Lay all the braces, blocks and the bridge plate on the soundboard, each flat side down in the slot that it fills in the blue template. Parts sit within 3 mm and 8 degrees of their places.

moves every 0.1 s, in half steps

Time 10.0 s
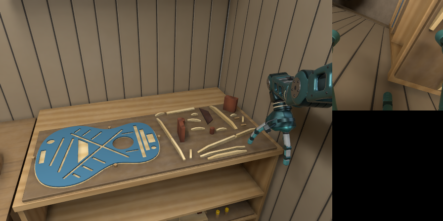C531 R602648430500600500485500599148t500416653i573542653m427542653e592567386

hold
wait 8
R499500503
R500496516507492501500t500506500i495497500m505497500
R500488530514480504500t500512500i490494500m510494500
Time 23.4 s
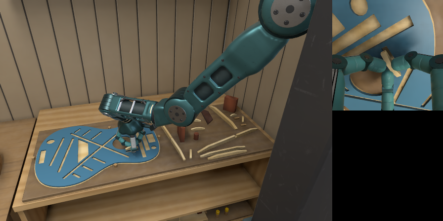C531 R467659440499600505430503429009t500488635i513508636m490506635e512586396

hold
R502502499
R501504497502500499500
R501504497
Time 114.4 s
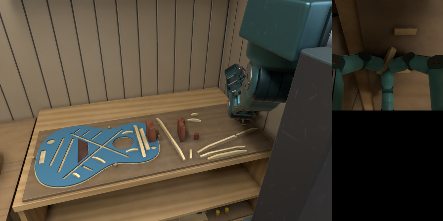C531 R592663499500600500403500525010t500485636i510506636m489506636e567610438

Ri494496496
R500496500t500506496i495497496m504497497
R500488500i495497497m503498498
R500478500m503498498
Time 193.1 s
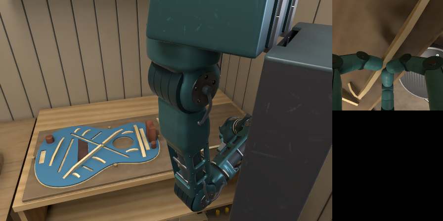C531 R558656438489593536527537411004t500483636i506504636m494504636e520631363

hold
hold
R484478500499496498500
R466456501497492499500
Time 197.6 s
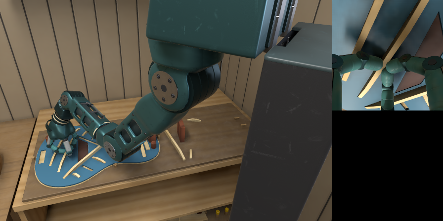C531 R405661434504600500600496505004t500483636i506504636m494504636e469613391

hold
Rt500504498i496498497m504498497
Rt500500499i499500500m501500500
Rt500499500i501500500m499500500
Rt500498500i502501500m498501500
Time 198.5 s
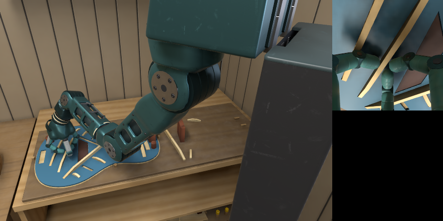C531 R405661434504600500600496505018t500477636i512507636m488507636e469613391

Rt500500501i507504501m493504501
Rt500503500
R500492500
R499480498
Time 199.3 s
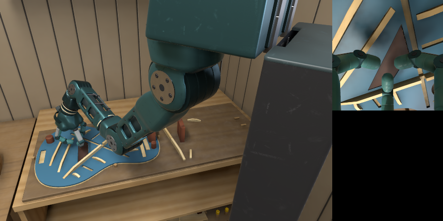C531 R414655445508599510597490524023t500480636i517510637m483510636e470611395

R578482599526442485500
R579484598528436484500
R580486595528434484500
R580488591527432483500
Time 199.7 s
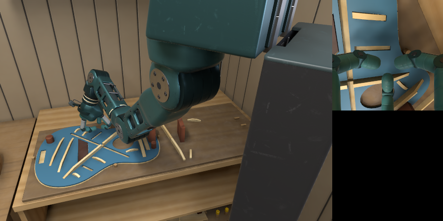C531 R430652465508595531578474557023t500480636i517510637m483510636e475608404

R580490586525432479500
R580490582522432478500
R581492576521430477500
R583492571519430476500
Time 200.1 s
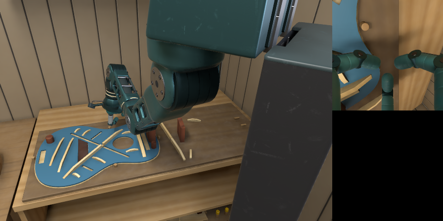C531 R450649485499586551528451582023t500480636i517510637m483510636e481605411

R587492562516428475500
R589492553513428474500
R590494546508428473500
R591496536504428470500
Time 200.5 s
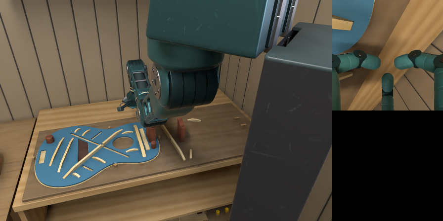C531 R469648496486583554473444579023t500480636i517510637m483510636e489603416

R591496527500426470500
R592494522497426470500
R596494516494426469500
R598496507491426468500
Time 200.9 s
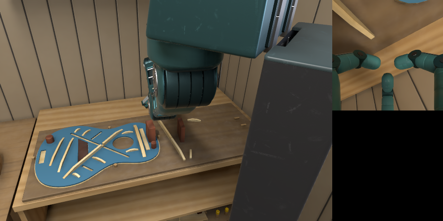C531 R490647500478589541424458550023t500480636i517510637m483510636e498600421

R599496502489424467500
R601500497486424467500
R604502493485424465500
R603504491482426464500
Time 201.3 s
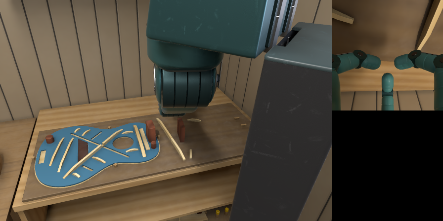C531 R510647499482596522402480508023t500480636i517510637m483510636e506598423

R602508489480430468500
R599508489480438472500
R581510489484454479500
R551512492490470487500
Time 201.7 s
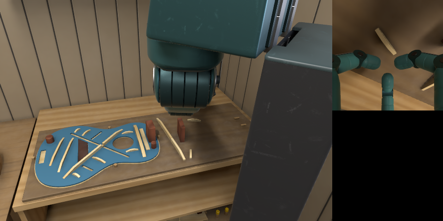C531 R531649496497600502406498466023t500480636i517510637m483510636e513597423

R525508495496484493500
hold
hold
hold
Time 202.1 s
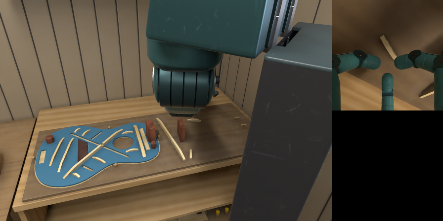C531 R535650496500600500409500459023t500480636i517510637m483510636e514598423

hold
R500510500t500498500i502501500m498501500
R500520500
R499530498
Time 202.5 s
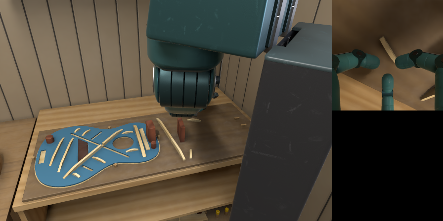C531 R535653496500600500409500459027t500478636i519511637m481511636e514598423

R500538500
R499540498
R500536500
R500528500
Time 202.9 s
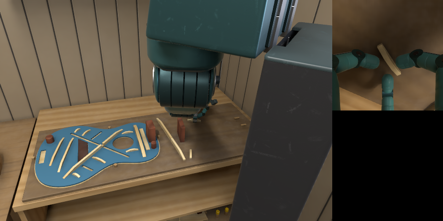C531 R535661495500600500409500459027t500478636i519511637m481511636e514598422

R500518500
hold
hold
hold
Rt500506500i495497500m504498500
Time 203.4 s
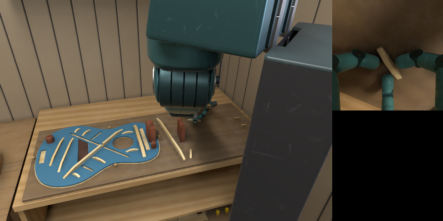C531 R535663495500600500409500459027t500478636i519511637m481511636e514598423

hold
Ri495497500m504498500
Rt500504500i495497499m504497500
Ri495497499m504497500
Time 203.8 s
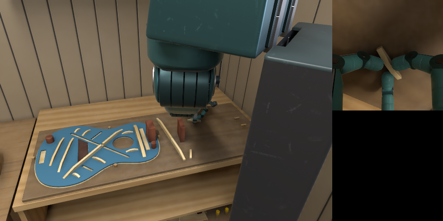C531 R535663495500600500409500459014t500485636i513507637m486508637e514598423

Rt500504500i495497500m504497500
Rt500500499i498499499m501499499
Rt500501498i496498496m503498497
R500498500t500503497i493496494m506497495
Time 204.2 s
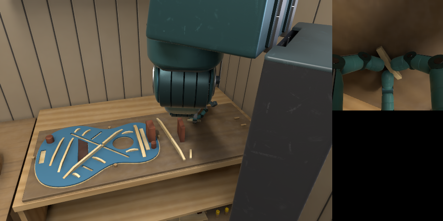C531 R535663495500600500409500459012t500486636i512507637m488507636e514598423

R500490500
R500476500i493496495
R500466500
R499470498
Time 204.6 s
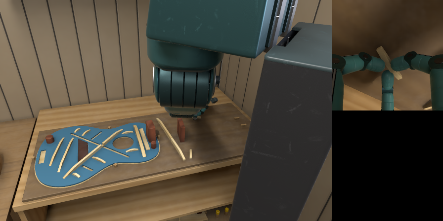C531 R535658495500600500409500459011t500486635i512507636m488507636e514599422

hold
R500496500
hold
hold
R489484497500496500500
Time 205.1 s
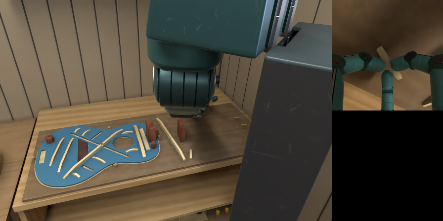C531 R535656495500600500409500459011t500486635i512507636m488507636e513599422

R473466492500492500500
R446460484502484499500
R417462475502476499500
R395468467502468499500i493495494m504498497
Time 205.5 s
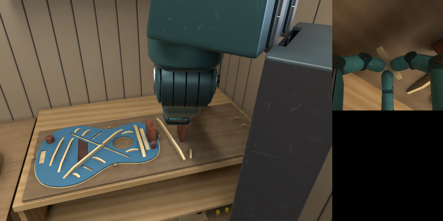C531 R524649492500600501414501449011t500486635i512507637m488507636e508604418

R379474464503464501500i493495494
R371484462503462501500i493495494
R371490462503460501500i493495494
R369494463503460501500t500502499i493495494
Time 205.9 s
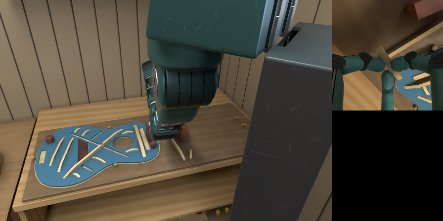C531 R496644484500600504432503427011t500487635i512507636m489507635e497612409

R369496463503460501500i493495494
R371500462501460502500i492495494
R371504462502460503500i492495494m504499497
R370510460504460503500i493495494m504499497
